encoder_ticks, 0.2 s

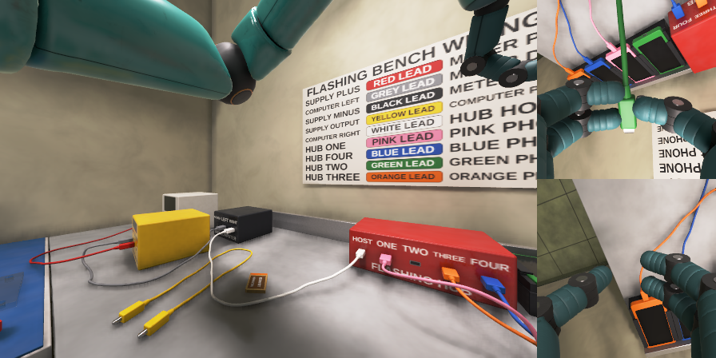R joints 111 108 -68 115 113 -100 -35, 394 -389 217, -1 0 -100, 32 95 0, 23, tips 0 -20 146, 12 19 147, -12 19 147. L joints 120 42 -52 113 -96 90 147, 441 -72 279, 39 -38 -84, 67 74 -2, 6, tips 0 13 129, 12 -9 130, -12 -11 131. Torso joints 407. Base. Head 36 0. Camera 172 53 188, 81 59 0, 59 -81 0
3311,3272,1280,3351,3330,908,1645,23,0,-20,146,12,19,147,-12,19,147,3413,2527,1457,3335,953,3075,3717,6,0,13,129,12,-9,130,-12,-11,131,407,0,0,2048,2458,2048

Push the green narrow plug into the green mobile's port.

3311,3272,1280,3351,3331,908,1645,23,0,-20,146,12,19,147,-12,19,147,3416,2472,1412,3263,944,3090,3722,0,0,7,125,12,-5,128,-12,-5,128,407,0,0,2048,2457,2048
